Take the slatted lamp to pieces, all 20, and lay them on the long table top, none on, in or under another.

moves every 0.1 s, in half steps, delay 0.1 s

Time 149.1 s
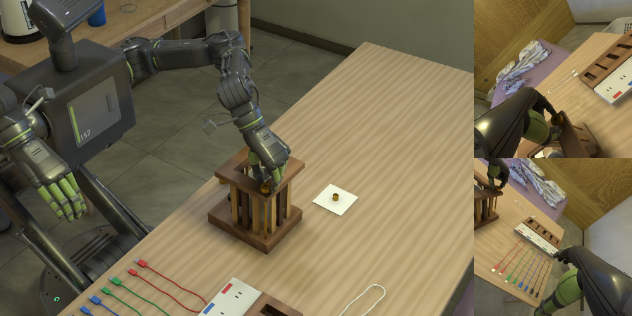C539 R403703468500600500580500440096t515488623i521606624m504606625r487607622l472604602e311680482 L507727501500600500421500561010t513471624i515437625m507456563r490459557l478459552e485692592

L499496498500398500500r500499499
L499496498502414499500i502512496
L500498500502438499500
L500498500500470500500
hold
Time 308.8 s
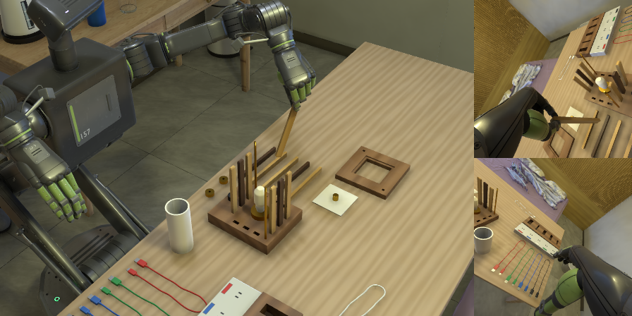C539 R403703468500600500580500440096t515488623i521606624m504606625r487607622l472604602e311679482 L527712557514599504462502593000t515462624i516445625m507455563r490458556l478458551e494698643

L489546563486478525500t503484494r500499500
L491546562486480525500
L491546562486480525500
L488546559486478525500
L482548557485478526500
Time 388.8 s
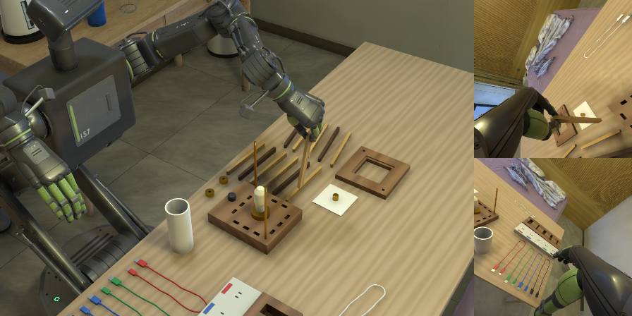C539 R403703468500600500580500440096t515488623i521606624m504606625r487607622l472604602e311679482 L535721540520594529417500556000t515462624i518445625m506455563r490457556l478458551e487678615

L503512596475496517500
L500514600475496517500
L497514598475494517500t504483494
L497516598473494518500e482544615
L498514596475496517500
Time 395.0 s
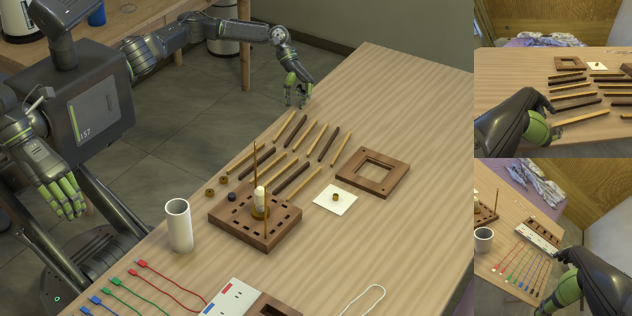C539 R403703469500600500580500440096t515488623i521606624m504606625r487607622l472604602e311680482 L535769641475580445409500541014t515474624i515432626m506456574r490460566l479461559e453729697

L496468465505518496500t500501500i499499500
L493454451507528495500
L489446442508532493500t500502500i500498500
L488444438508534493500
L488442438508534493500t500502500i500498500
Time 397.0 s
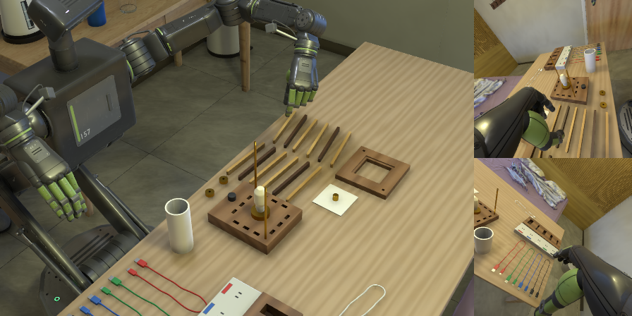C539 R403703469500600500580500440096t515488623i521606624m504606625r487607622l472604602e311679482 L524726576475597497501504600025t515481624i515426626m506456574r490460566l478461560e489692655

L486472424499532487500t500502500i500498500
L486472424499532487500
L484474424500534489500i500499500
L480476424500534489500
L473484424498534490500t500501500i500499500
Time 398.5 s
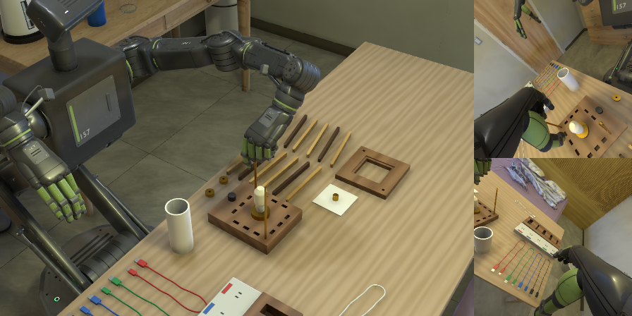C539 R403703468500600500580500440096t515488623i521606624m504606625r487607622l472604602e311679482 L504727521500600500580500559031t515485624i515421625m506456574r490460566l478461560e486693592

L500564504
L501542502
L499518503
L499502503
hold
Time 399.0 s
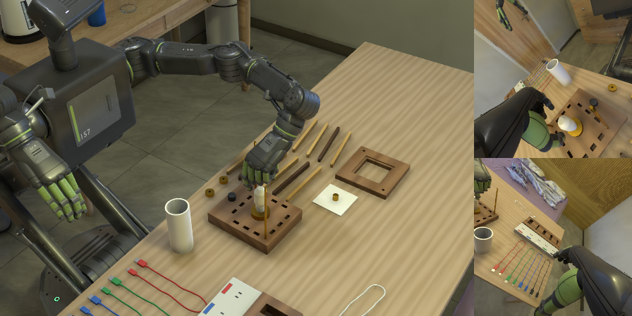C539 R403703468500600500580500440096t515488623i521606624m504606625r487607622l472604602e311679482 L504742521500600500583500556031t515485624i515421625m506456574r490460566l478461560e489701594

hold
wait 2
L500496504
hold
L500498504
L500498504
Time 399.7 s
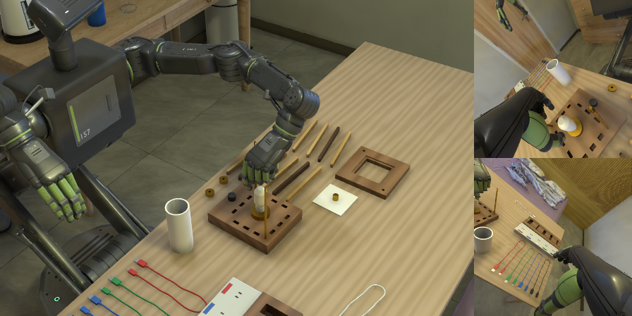C539 R403703468500600500580500440096t515488623i521606624m504606625r487607622l472604602e311679482 L504742521500600500583500556031t515485624i515421625m506456574r490460566l478461560e489701594

hold
L499500503t500499500i500501500
L499510503
L500522504
L500530504t501494500i501505500m500500499r500500499l500500499
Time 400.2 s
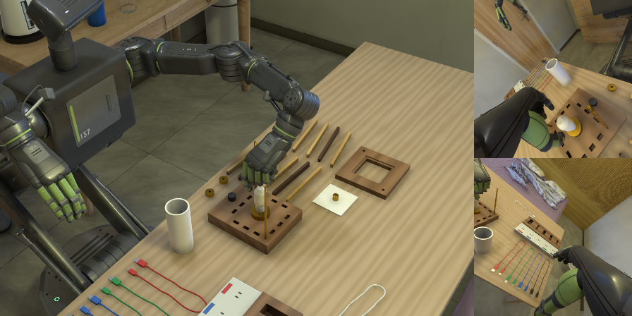C539 R403703468500600500580500440096t515488623i521606624m504606625r487607622l472604602e311679482 L504743521500600500583500556030t515485624i515422625m506456574r490460566l478461560e490702595

L499530503t500498500i500503500m499500500r501500500l501500500
L498526501t500494500i500505500m500500499r500500499
L499522503t500499500i500501500m500500501r500500501
L499514503t500495499i500506499m501500500r500500499
L499510503t500501500i500499500m500500501r500500501
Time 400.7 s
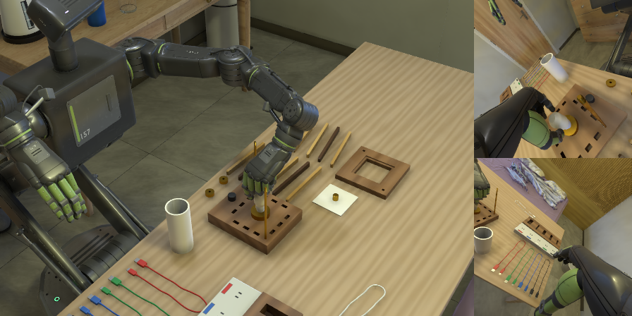C539 R403703468500600500580500440096t515488623i521606624m504606625r487607622l472604602e311679482 L504751521500600500583500556023t515479624i516426625m506456574r490460566l479461560e491706596

hold
hold
Lt500496500i499504500
Li499504500
Li500504500
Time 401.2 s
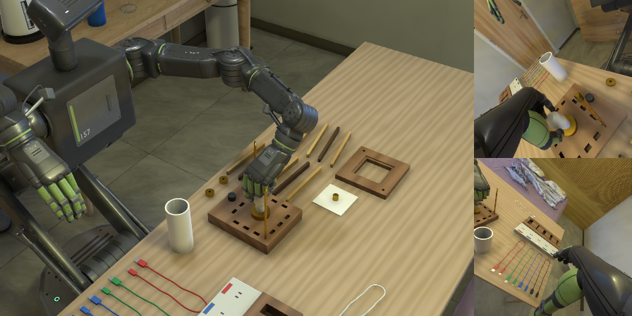C539 R403703468500600500580500440096t515488623i521606624m504606625r487607622l472604602e311679482 L504752521500600500583500556021t515478624i515428625m506456574r490460567l479461560e491706596

Lt500497500i500505500
Lt500497500
Lt500501500i500505500
Lt500498499i500503499r500500499
Lt501489497i502511497m500500498r500500497l500500498
Lt502481495i503517495m500500497l500500497
Lt502479494i503520494m500500497r500500497
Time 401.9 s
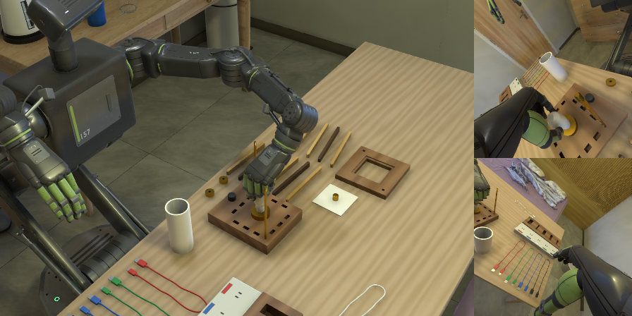C539 R403703468500600500580500440096t515488623i521606624m504606625r487607622l472604602e311679482 L504752521500600500583500556015t515475624i515433625m506456574r490460565l479461559e491706596

Lm500500497r500500497l501500497
Lm500500497r500500497
Lm500500497r500500497l501499498
Lm500500497r500500497l500500498
hold
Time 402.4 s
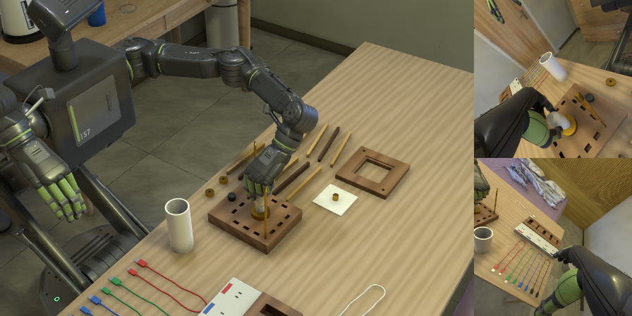C539 R403703468500600500580500440096t515488623i521606624m504606625r487607622l472604602e311679482 L504752521500600500583500556014t515474624i516434625m506456569r490460561l480461555e491706596

Lm500500497r500499497l500500498
L501498502499492498500e503490512
L501498502499480498500m500500497l500499499
L500498504500470500500
L502498504498462501500m500499498r499499499l500499499
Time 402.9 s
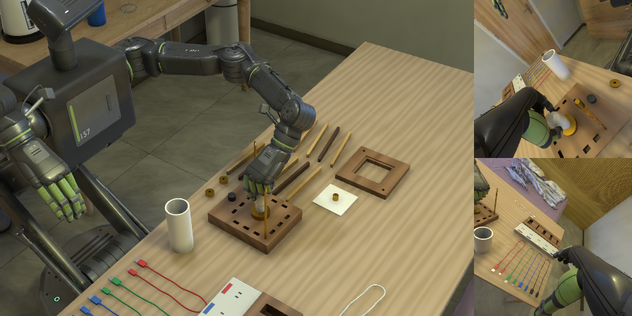C539 R403703468500600500580500440096t515488623i521606624m504606625r487607622l472604602e311679482 L504752521500600500577499564014t514474624i516434625m506456564r490459557l479460552e492705599

L501498502498458501500
L501498502500454500500t506480495m500499499r500499499l500499499e508480546
L503498501500450500500
L503498501500450500500t509480495r500498499
L501498502499454498500
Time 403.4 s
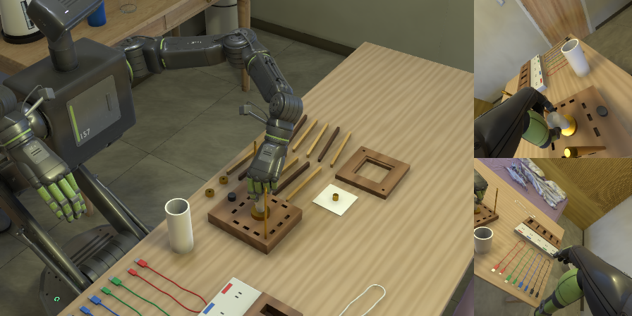C539 R403703468500600500580500440096t515488623i521606624m504606625r487607622l472604602e311679482 L504752521500600500545500589014t512474624i516434625m506455563r490458556l478459551e495701611

L501498502497462499500
L499498503498476501500
Lt502480494
hold
hold
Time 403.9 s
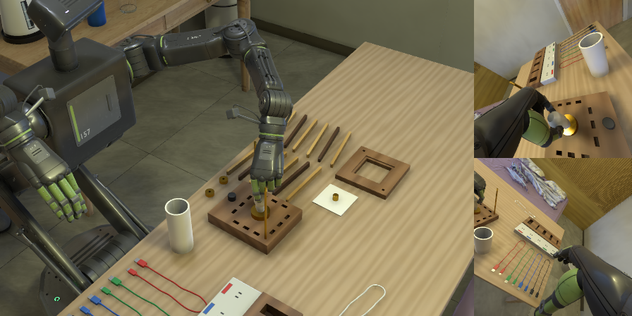C539 R403703468500600500580500440096t515488623i521606624m504606625r487607622l472604602e311679482 L504752521500600500523500597014t517474624i515434625m506455563r490457556l478459551e495697617

hold
L499500503500484500500e495480504
L499500503500468500500
L499498503500454500500
L499500503500444500500
L499500503500436500500e466420486
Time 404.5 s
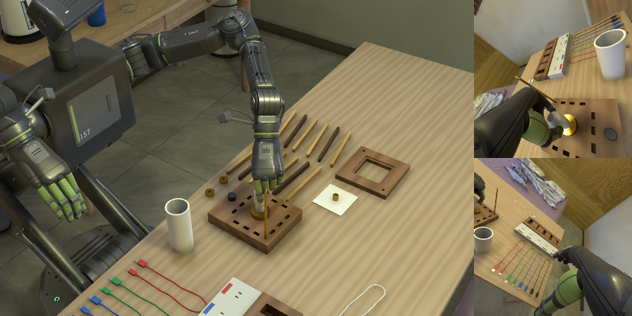C539 R403703468500600500580500440096t515488623i521606624m504606625r487607622l472604602e311680482 L504752521500600500496500600014t516474624i515433625m506455563r490457556l478459551e493691618

L498500501500432500500
L498500501500430500500
L499500503500426500500e449436450
L498500501500422500500e471472456
L498500501500416500500e491506458
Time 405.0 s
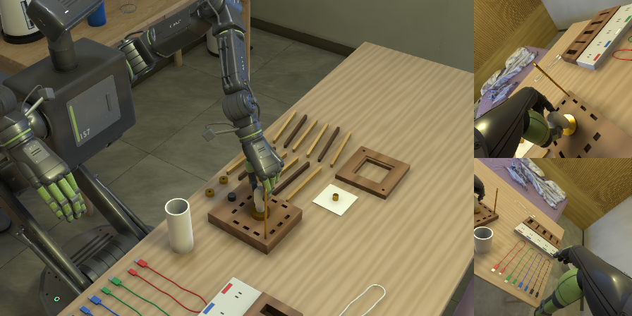C539 R402703468500600500580500440096t515488623i521606624m504606625r487607622l472604602e311679482 L504752521500600500437500578014t516473624i515433625m506455563r490457556l478459551e482671610

L498500501500410500500e503528455
L498500501500410500500e509542449
L498500501502416499500e505542444
L498500501502424499500e503544445
L498500501500440500500e504544457
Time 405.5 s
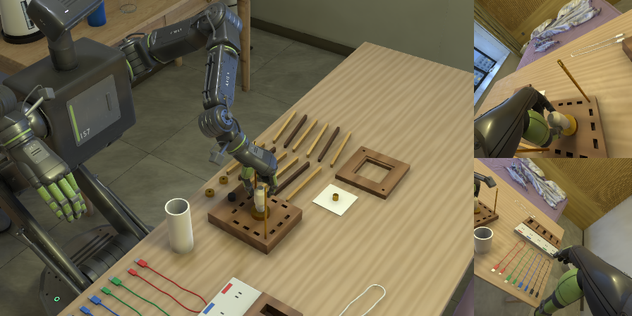C539 R403703468500600500580500440096t515488623i521606624m504606625r487607622l472604602e311679482 L504752521500600500400500510014t516473624i515433625m506455563r490457556l478459551e482677599

L498500501501456502500e502538469
L498498501501466502500e502534473
L498494501501472502500
L498494501500482500500
L498494501500492500500
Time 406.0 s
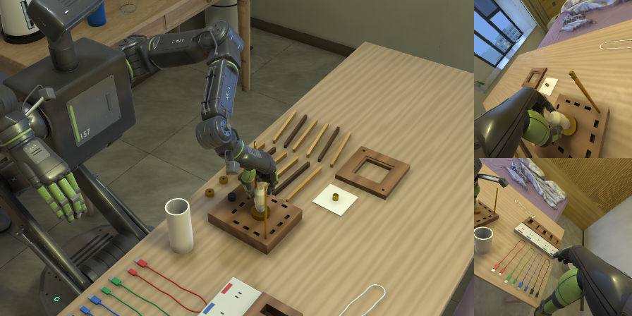C539 R403703468500600500580500440096t515488623i521606624m504606625r487607622l472604602e311679482 L504752522500600500403500474014t516474624i515433625m506455563r490457556l478459551e482685590

hold
hold
L499498503
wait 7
Lt501484496i502516495
Lt501494499i501506499
Lt500501500i500499500
Lt500503500i500497500
Lt500505500i500496500
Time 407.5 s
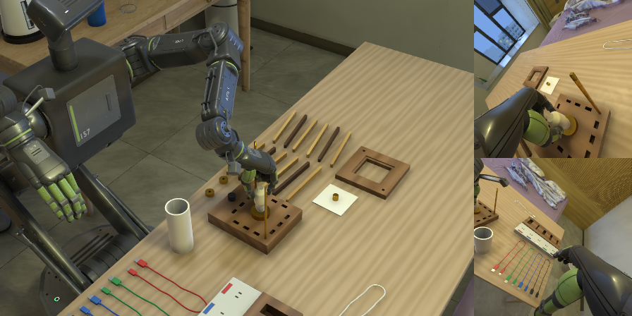C539 R403703468500600500580500440096t515488623i521606624m504606625r487607622l472604602e311679482 L504751521500600500404500473016t516474624i515432626m506455563r490457556l478459551e482686590

Lt500507500i500493500m500501505r500501502l501502502
Lm500502507r500502506l500502505
Lt500503500i500497500m500502508r500502504l500501504
L502498504500502500500m500500506r500503504l500500503
L501500502500512500500m500499504r500502504
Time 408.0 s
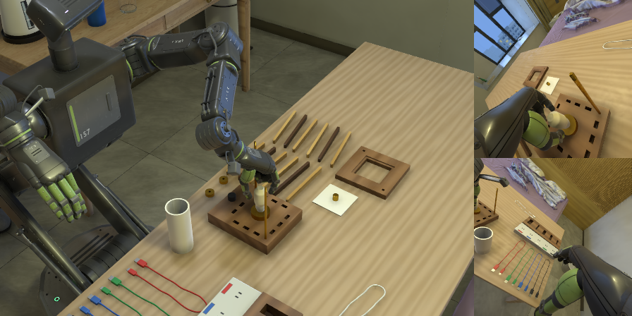C539 R403703468500600500580500440096t515488623i521606624m504606625r487607622l472604602e311679482 L504751521500600500404500473026t515482624i515424626m506457569r490459560l478461555e482686590

L498500501500526500500l500500502
L499500503500542500500m500500502
L502498504500556500500m500500501r500500502l500500502
L502498504498574501500r500499501e526496563
L499498503498590501500r500499501l501500502
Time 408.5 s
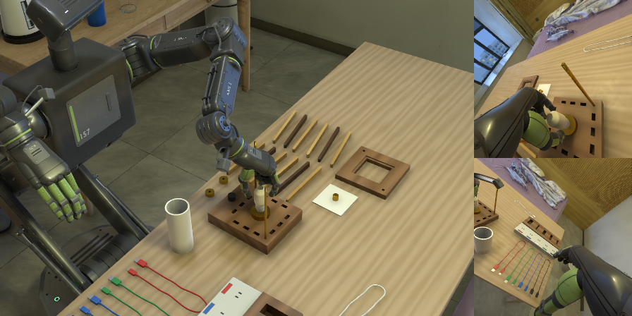C539 R403703468500600500580500440096t515488623i521606624m504606625r487607622l472604602e311679482 L504752521500600501400500502026t515482624i515425626m506457574r490461565l478460557e485685597

L499498503498596501500r500499501
L499498503500598500500e527524576
L501498502498594501500
L502498504498586501500
L502498504498580501500
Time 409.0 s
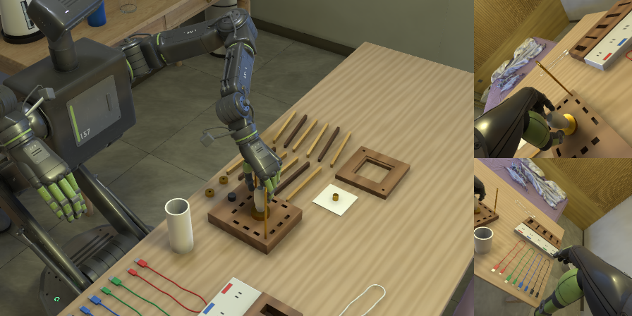C539 R403703468500600500580500440096t515488623i521606624m504606625r487607622l472604602e311679482 L504752521500600501438499578026t515482624i515425626m506456574r490460566l479460559e493690616

L501498502498578501500
L500498500498578501500
L500498500500582500500e513582484
L501498502500588500500e507590460
L502502504500594500500
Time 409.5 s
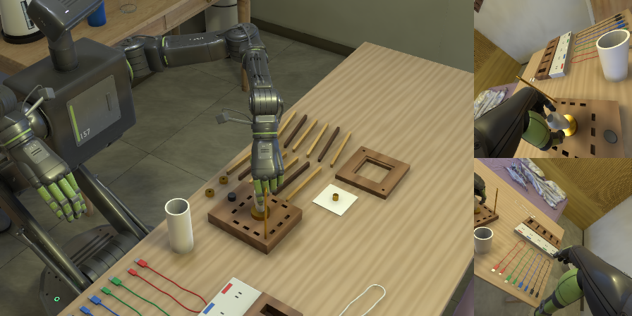C539 R403703468500600500580500440096t515488623i521606624m504606625r487607622l472604602e311679482 L504751521500600500507500600026t515482624i515425626m506456574r490460566l479460559e497705619

L499500503500598500500
L498496501500592500500
L498500501500576500500
L499498503499548498500
L500498504499520498500
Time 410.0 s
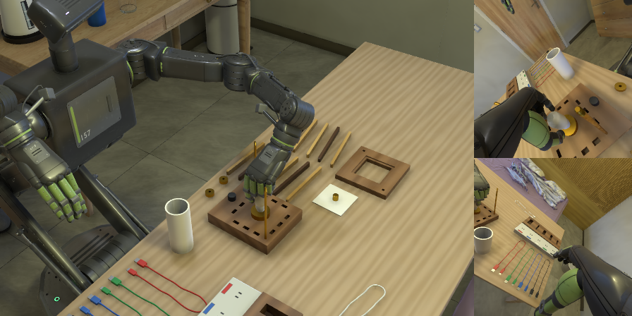C539 R403703468500600500580500440096t515488623i521606624m504606625r487607622l472604602e311680482 L504752521499600500578501563026t515482624i515425626m506456574r490460566l479460559e493714599

hold
Lt500499500i500501500
Lt500495500i500505500
hold
Lt500496500i500505500
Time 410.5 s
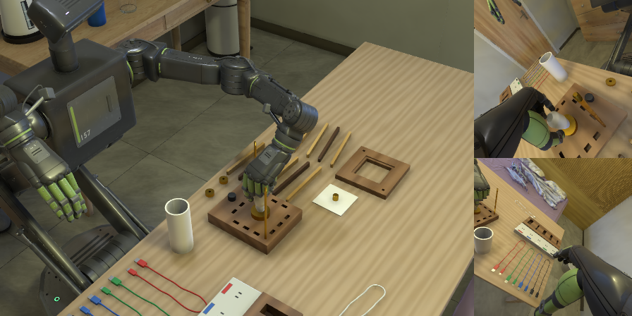C539 R403703468500600500580500440096t515488623i521606624m504606625r487607622l472604602e311680482 L504752521500600500583500556024t515481624i515426626m506456574r490460566l479460559e491714596

Lt500496500i500505500
Li500505500
Lt500496500i500506500
Lt499500500i500502500
Lt500493499i501508498m500500499r500500499l500500499
L499498503t501487497i502514496m500500497r500500497l500500497
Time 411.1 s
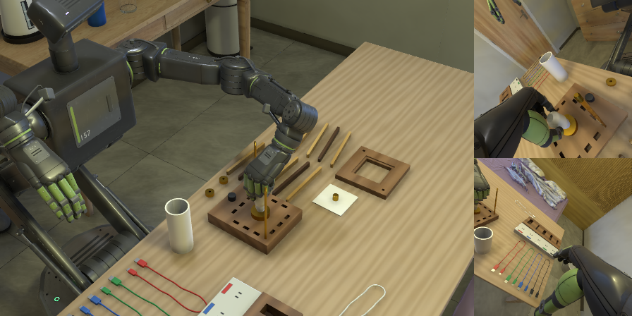C539 R403703468500600500580500440096t515488623i521606624m504606625r487607622l472604602e311680482 L504752521500600500583500556016t515475625i515433626m506456574r490460566l479460559e491714596

Lt501483495i502517494
L501498502500486500500m500500497r500500497
L501498502500462500500t501482495i502518494m500500497r500500497l501499498e517498547
L502496504500436500500m500500497l501499498
L502496504500416500500m500500497r500500497l500499498
L502496504498408501500e517484584
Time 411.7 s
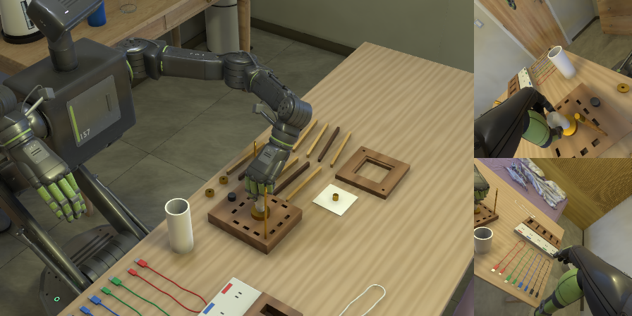C539 R403703468500600500580500440096t515488623i521606624m504606625r487607622l472604602e311679482 L504752521500600501565499576014t515474624i515434625m507456569r490460561l479460555e495713605

L501496502497408499500i503518495m500500497r500500497l500500498
L499498503499410498500
L499498503498414501500m500500497r500499498l500499498
L499498503498418501500
L499498503500418500500e497476493
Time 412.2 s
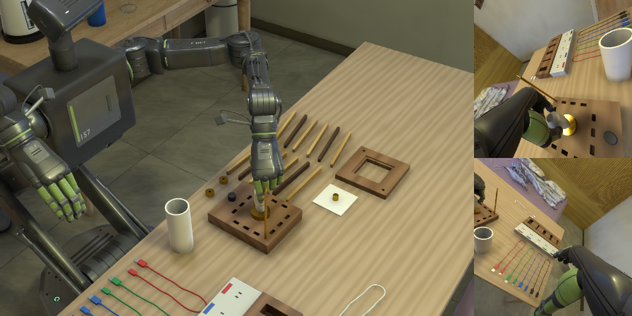C539 R403703468500600500580500440096t515488623i521606624m504606625r487607622l472604602e311680482 L504752521500600500488500599014t515474624i515434625m507456565r490460558l479459552e497707620

L499498503500416500500m500499498r499499499l500500499
L499498503500410500500
L499498503500406500500
L499500503500402500500r500499499
L499500503500400500500
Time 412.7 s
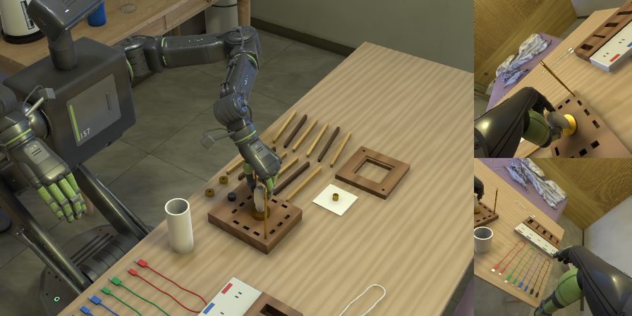C539 R403703468500600500580500440096t515488623i521606624m504606625r487607622l472604602e311679482 L504752521500600500420500560014t514474624i515434625m507455562r490458557l478458551e495701613

L499500503503406501500e470480417
L499500503503416501500
L499496503502432499500
L499492503500452500500
L499492503500472500500
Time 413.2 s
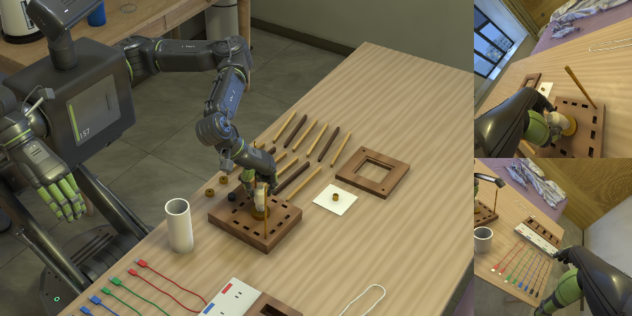C539 R403703468500600500580500440096t515488623i521606624m504606625r487607622l472604602e311679482 L504752521500600500401500484014t514474624i515434625m507455562r490458556l478458551e488698594

Le492492490
Lt503483496r500499500
hold
L499498503
hold
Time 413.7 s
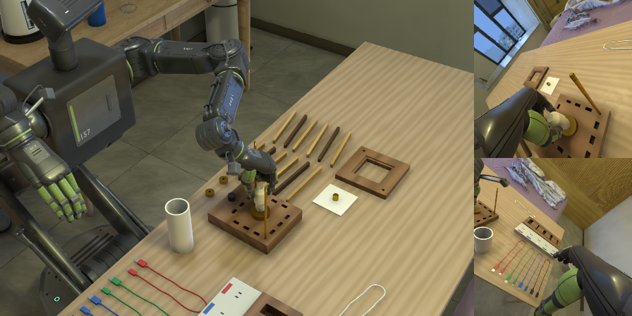C539 R403703468500600500580500440096t515488623i521606624m504606625r487607622l472604602e311679482 L504751521500600500404500472014t515474624i515434626m507455562r490457556l478458551e487698591

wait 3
Lt501491498i501509498
Lt500501500i500501500
Lt500502500i500498500
Lt500504500i500496500
Lt500508500i500492500m500501503r500501502l500501501
Lt500506500m500502507r500500504l501503503
Lm500501509r500501504l501502505
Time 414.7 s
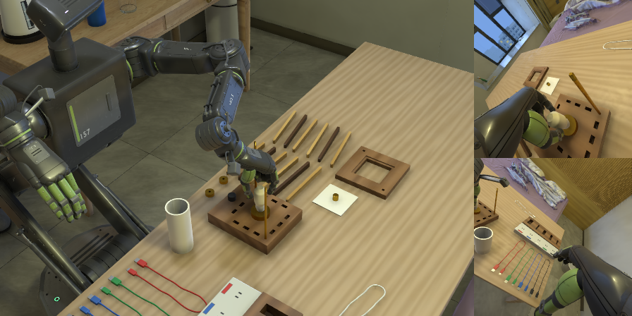C539 R403703468500600500580500440096t515488623i521606624m504606625r487607622l472604602e311679482 L504751521500600500404500473024t515480625i515427626m507456564r490457557l478459552e487698591

Li500499500r500503504l500501503
Lm500499505r500503504l500500502
Lr500501504l500500502
L499498503500506500500r500499503
L499498503500520500500r500500502l501500502
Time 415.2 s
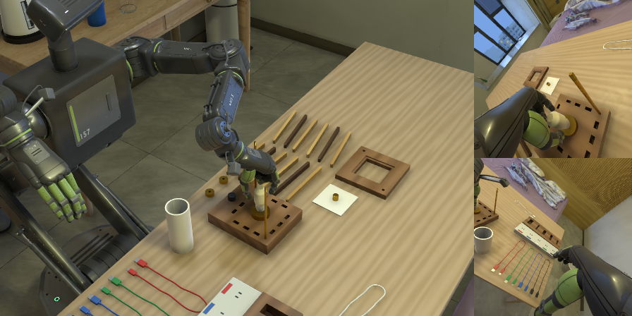C539 R403703468500600500580500440096t515488623i521606624m504606625r487607622l472604602e311679482 L504751521500600500404500473027t515482624i515424626m507456573r490460564l478461557e487698591

L501498502498536501500r500500502
L501498502499550503500l500500502
L499498503500566500500
L499498503500584500500e525500572
L499498503498596501500
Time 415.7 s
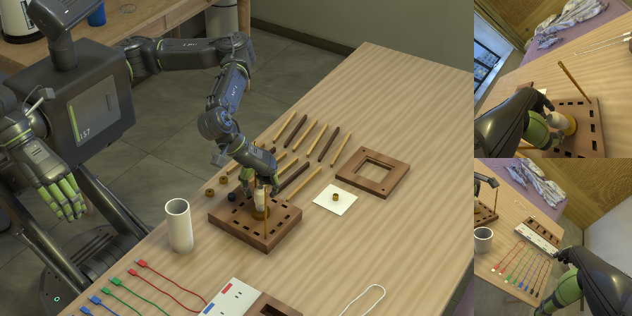C539 R403703468500600500580500440096t515488623i521606624m504606625r487607622l472604602e311679482 L504752521500600501402500519027t515482624i515424626m507456574r490460566l478461559e491698600

L500496504498602501500
L500498504498598501500e517522569
L501498502498592501500
L500498500498588501500
L501500502498586501500
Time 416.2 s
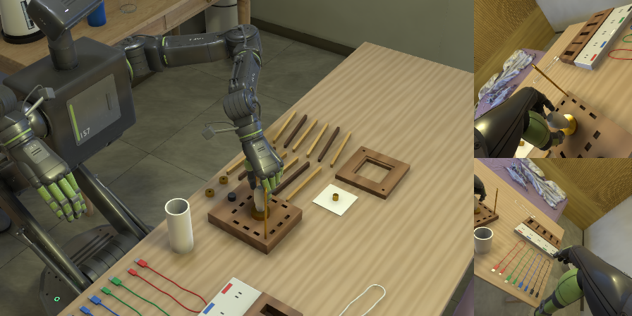C539 R403703468500600500580500440096t515488623i521606624m504606625r487607622l472604602e310679482 L504751521500600501453500588027t515482624i515424626m507456574r490460566l478461559e496702619

L501500502500584500500
L501498502500584500500
L501498502500586500500e498548464
L501500502500590500500
L499500503500598500500
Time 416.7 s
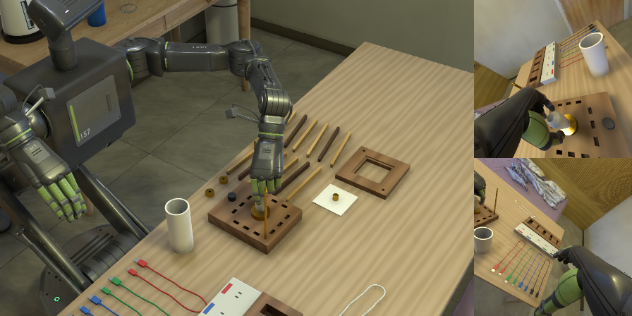C539 R403703468500600500580500440096t515488623i521606624m504606625r487607622l472604602e311679482 L504752521500600501530499595027t515482624i515424626m507456574r490460566l478461559e497712617

L499496503498592501500
L499498503500576500500
L499498503500552500500
hold
hold
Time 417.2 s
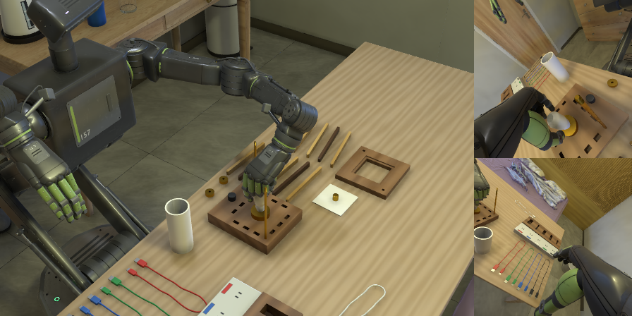C539 R403703468500600500580500440096t515488623i521606624m504606625r487607622l472604602e311680482 L504752521499600500583501556027t515482624i515424626m507456574r490460566l478461559e492715597

hold
L501498502t500495500i500507500
hold
Lt500495500i500508499
Lt500496500i500508499
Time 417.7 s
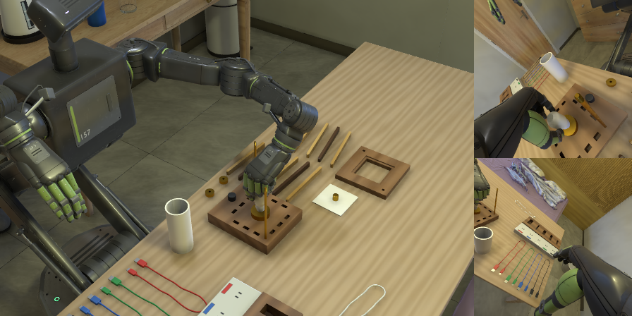C539 R403703468500600500580500440096t515488623i521606624m504606625r487607622l472604602e311680482 L504752521500600500583500556020t515478624i515430626m507456574r490460566l478461559e491715596

Lt500496500
Lt500496500i500501500
Li501504499
Lt501490497i502511497m500500498r500500498l501500499
L499498503500502500500t502485496i503517495m500500497r500500497l501500497
Lt502484495i503518494
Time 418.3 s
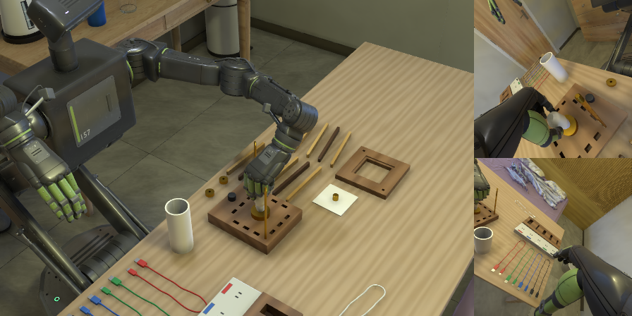C539 R403703468500600500580500440096t515488623i521606624m504606625r487607622l472604602e311680482 L504752521500600500583500556015t515475624i515433625m507456573r490460565l479461559e491715596

L501498502500488500500t501484496i502518495m500500497r500500497l501500497
L502498504500464500500m500500497r500500497e517500547
L502498504499438498500m500500497l500500498
L502498504499416498500m500500497r500500497l500500498
L502498504500408500500
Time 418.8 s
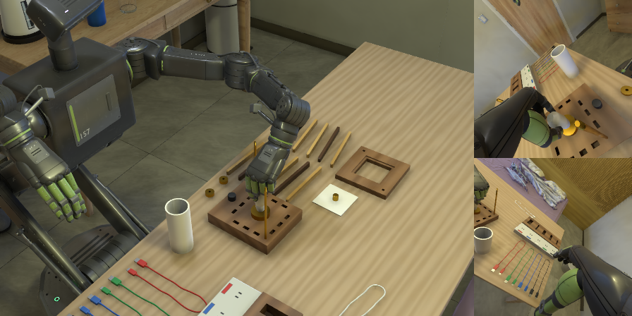C539 R403703468500600500580500440096t515488623i521606624m504606625r487607622l472604602e310679482 L504752521501600501560499580014t515474624i515434625m507456568r490460561l479461555e494715604

L502498504498408501500m500500497r500499497l500499498e512478571
L500498504498410501500
L500500504498412501500m500500497r500499498
L499500503500414500500t502484496m500499498l500499499
L500500504500410500500e497482493
